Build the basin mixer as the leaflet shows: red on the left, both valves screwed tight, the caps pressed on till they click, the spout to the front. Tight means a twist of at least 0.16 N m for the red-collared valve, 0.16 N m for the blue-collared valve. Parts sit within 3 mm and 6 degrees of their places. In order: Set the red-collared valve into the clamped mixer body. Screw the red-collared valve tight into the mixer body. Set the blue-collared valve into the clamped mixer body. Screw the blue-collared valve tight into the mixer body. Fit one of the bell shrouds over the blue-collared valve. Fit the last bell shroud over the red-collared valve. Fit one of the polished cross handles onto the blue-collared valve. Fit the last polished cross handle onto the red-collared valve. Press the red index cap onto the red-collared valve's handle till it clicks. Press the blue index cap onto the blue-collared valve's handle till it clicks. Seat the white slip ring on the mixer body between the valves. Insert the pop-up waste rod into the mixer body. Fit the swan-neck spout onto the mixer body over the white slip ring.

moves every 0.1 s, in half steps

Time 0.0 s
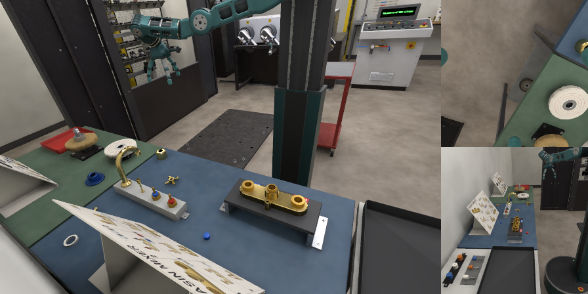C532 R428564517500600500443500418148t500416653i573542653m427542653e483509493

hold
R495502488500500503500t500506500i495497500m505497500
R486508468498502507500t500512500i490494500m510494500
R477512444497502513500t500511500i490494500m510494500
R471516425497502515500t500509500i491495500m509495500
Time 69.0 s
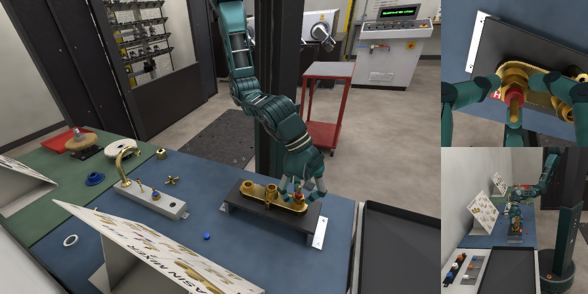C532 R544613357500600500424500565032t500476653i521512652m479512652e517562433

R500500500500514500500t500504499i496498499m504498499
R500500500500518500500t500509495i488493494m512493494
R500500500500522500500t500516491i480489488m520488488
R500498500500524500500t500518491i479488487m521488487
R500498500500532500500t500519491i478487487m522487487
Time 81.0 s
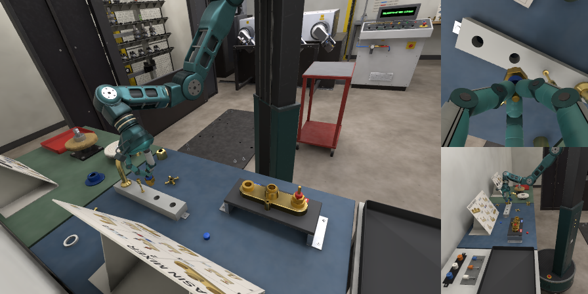C532 R432603385500600500418500558003t500492653i509505653m491505653e467554438

hold
hold
B500500504
B500500517
B500500535
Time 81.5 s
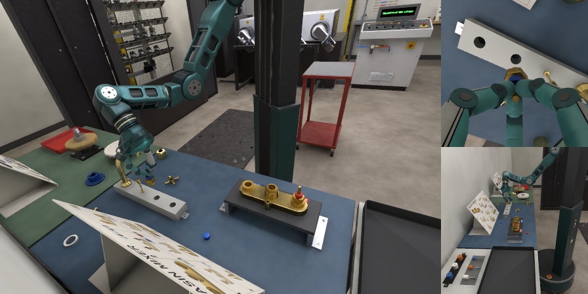C532 R433603384500600500417500556003t500492653i509505653m491505653e468554437

R503500497 B500500551
R505500496 B500500561
B500500565
B500500563
B500500554
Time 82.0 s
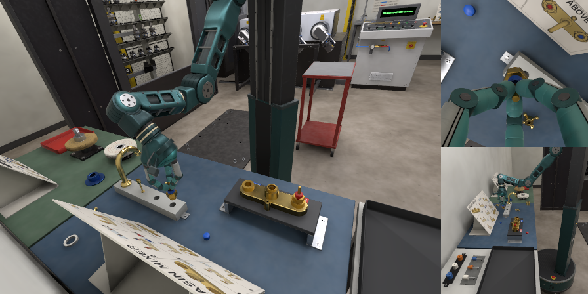C532 R457603365500600500407500537003t500492653i509505653m491505653e479554425

B500500541
B500500523
B496500507
R497498503 B485500500
R498498504 B470500501
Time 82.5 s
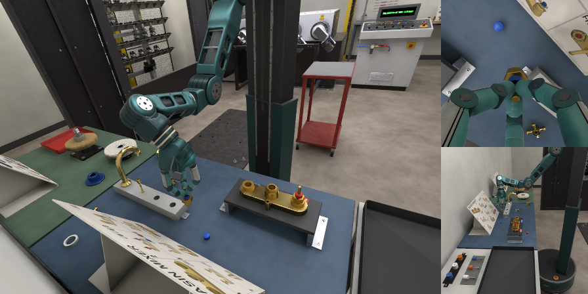C532 R467603361500600500404500530003t500492653i509505653m491505653e485554423

B456500503
B446500505
B442500505
B444500506
B450500505
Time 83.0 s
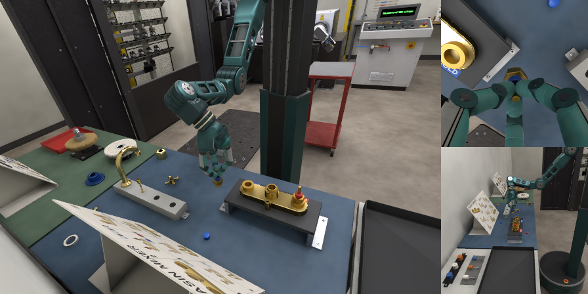C532 R491602379500600500404500528003t500492653i509505653m491505653e507554439

B461500504
B476500502
hold
hold
hold
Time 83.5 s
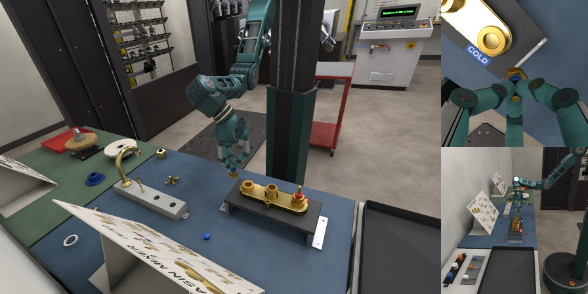C532 R501602385500600500404500527003t500492653i509505653m491505653e517554446

hold
hold
hold
hold
hold
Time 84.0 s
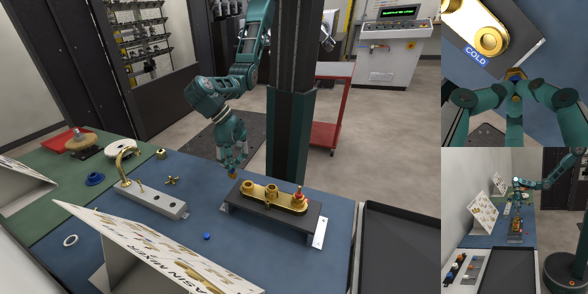C532 R500602385500600500404500527003t500492653i509505653m491505653e516554446

hold
R503492495500498500500
R514480491500496500500
R532472479500492500500
R547470469500490500500
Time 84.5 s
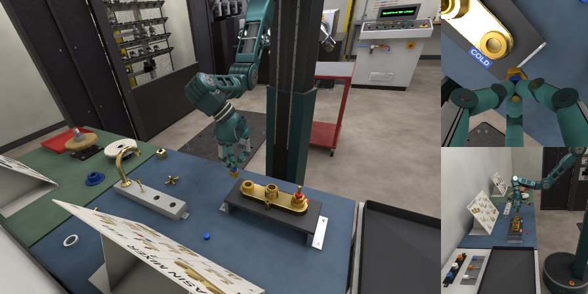C532 R503599382500600500403500525003t500492653i509505653m491505653e517552444

R550478466500490500500
R542490470500492500500
R524510482500494500500
R506520495
R498514501
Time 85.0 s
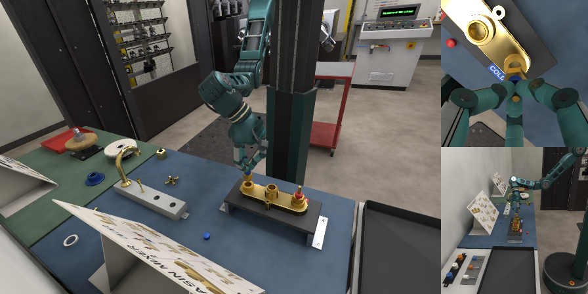C532 R512599376500600500402500518003t500492653i509505653m491505653e521550439

hold
hold
hold
R502508499
R503516497
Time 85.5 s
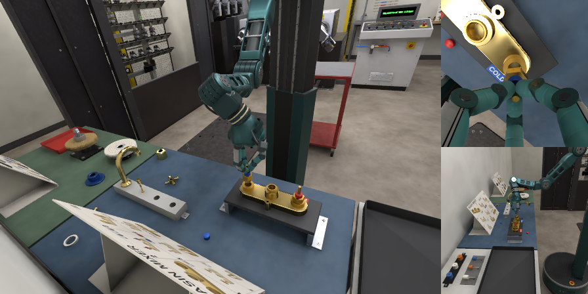C532 R512600376500600500402500518003t500492653i509505653m491505653e521550440

R503520500
R500518500
R500516500
R500514500
hold
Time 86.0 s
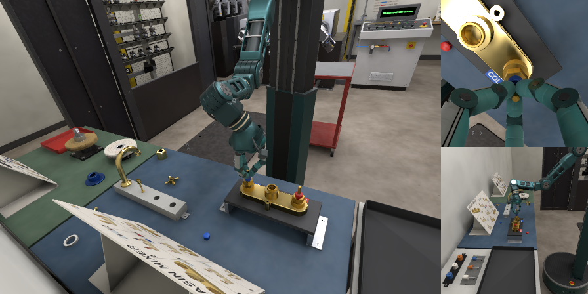C532 R512605376500600500402500518002t500492652i509505653m491505653e521551440

Rm512492493
Ri487494493m512492493
R500502500i487494492m512492493
R500502500500508500500t500510495i485493491m514491491
R500502500500546500500t500515492i480489486m520488486
R500502500500588500500t499516491i479489485m521487485
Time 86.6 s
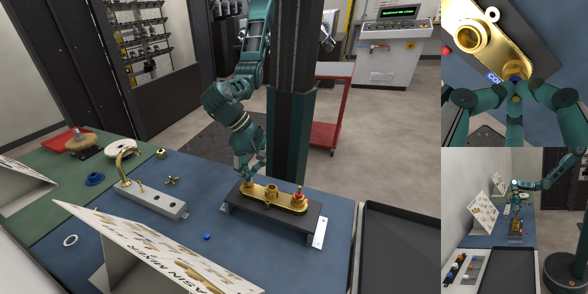C532 R512605376500600500405500531002t500492652i509505652m491505653e522552442

R500502500500610500500i479489485m521487485
R501502502500616500500i479489485
R501502502499616498500i479489486
R501502502499612498500
R503500503498598501500
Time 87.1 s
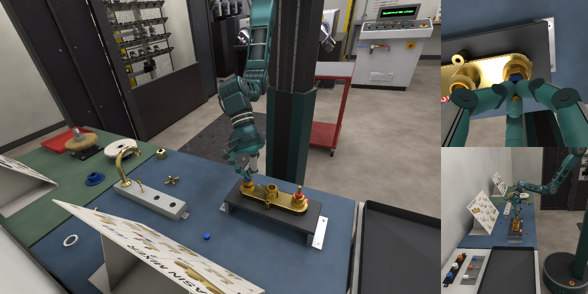C532 R512605376501600500477500597001t500492652i508505652m491505652e529562453

R503500503498576501500
R504500502498544501500
hold
R504500502500504500500
hold
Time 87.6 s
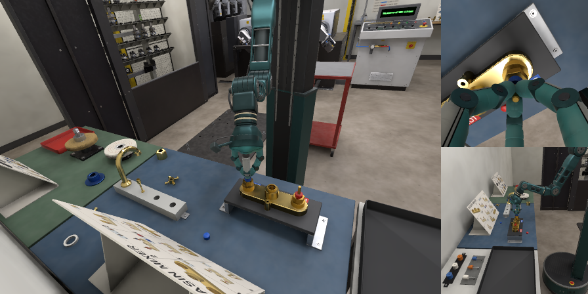C532 R511605376500600499513501599002t500492652i509505652m491505652e532563455

hold
R504500502500494500500t500512494i484492490m516490490
R504500502502490499500t500504498i494497497m506497497
R504500502502486499500t500499500i501500500m499500500
R503502503500478500500t500499500m499501500
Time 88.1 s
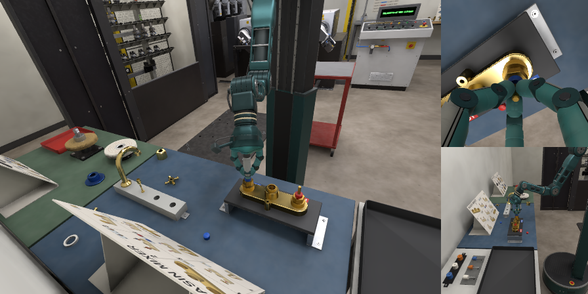C532 R512605376500600500507500600004t500491653i510506653m491505653e532563455

R503502503500444500500t500498500i501501500m498501500
R501502502502408499500t500498499i501501499
R500500500500390500500t500495499i504502499m495503500
R499502498500392500500t500488499i510506499m491505500
R497514497499418498500t500485500i516509499m487507500
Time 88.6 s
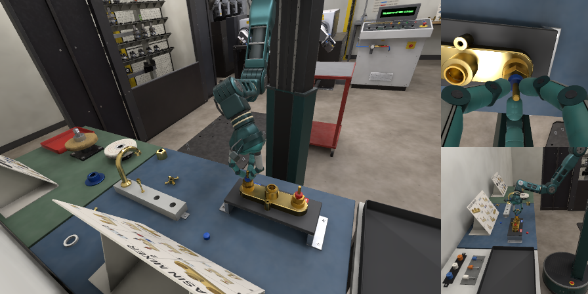C532 R512606376499600500435499576016t500484652i515508652m486508653e526559450

R497526497499446498500i510506500m490506500
R499530498500460500500i504503501
R500524500500456500500m498501500
R498514501500432500500
R497506500500408500500
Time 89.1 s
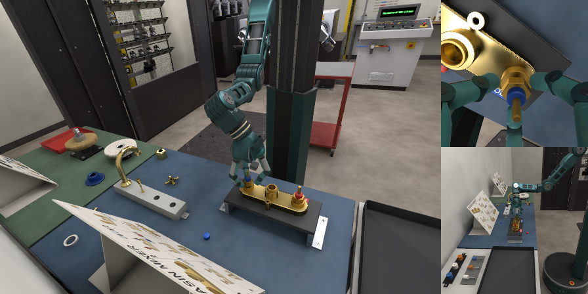C532 R512612376500600500406500534038t500473652i524514653m476514653e522553443

R499500498500414500500
R502498499500436500500
R502498499500464500500
hold
hold
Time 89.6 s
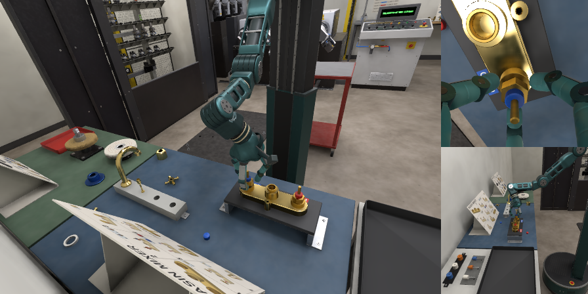C532 R512612376500600500401500485038t500473652i524514653m476514653e519545434

R498500501
hold
hold
hold
R499502498
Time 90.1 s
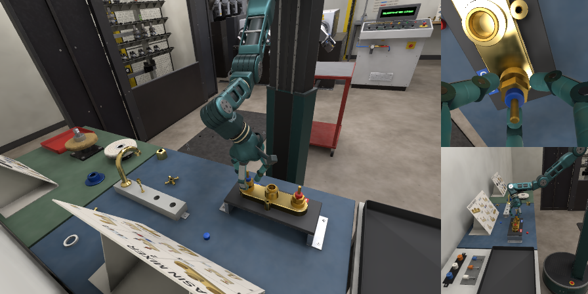C532 R512612376500600500401500486038t500473652i524514653m476514653e519545434

hold
hold
hold
R500498503500504500500t500505500i495497500m505497500
R500498503500510500500t500511500i490494500m510494500
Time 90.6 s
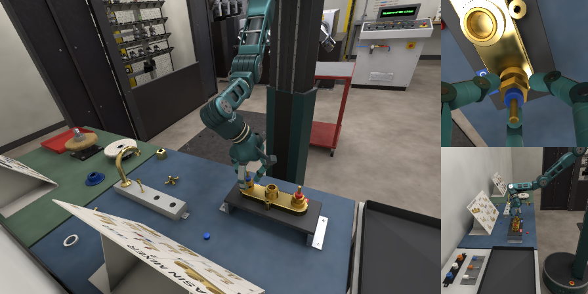C532 R511612376500600500401500488033t500475652i522513653m479512653e519545434

R500498503500516500500t500503499i496498498m504498498
R501500502500526500500t500506498i491495496m509495496
R500500500500558500500t500509496i489493494m512493494
R500500500500594500500t500507497i491495496m509495496
R498498501500610500500
